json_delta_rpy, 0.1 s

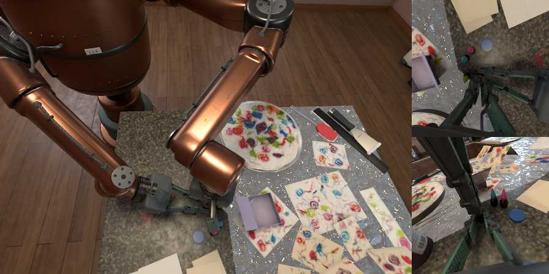R 627 367 23, 16 84 -52, 98 -19 0, 19. L 627 383 67, -1 0 -100, -38 -93 0, 5. Camera 763 323 684, -49 10 -87, 8 99 7

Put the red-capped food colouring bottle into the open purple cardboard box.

{"right": {"grip": 0.00}, "left": {"grip": 0.00}}
